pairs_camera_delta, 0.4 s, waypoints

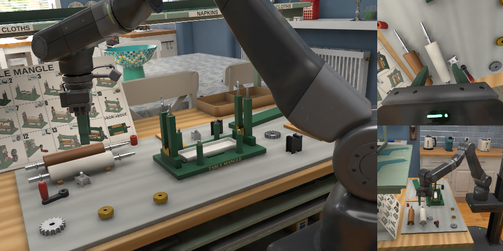R -255 23 873, 3 95 32, 21 30 -93, 61. Base. Camera 1184, -7 -94 -32

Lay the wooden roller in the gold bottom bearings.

position x=-55 y=+20 z=+68 rotation rx=-0.7 ry=-14.1 rz=-6.6 grip=+3 | base forward=+0 left=+0 turn_left=+0.0
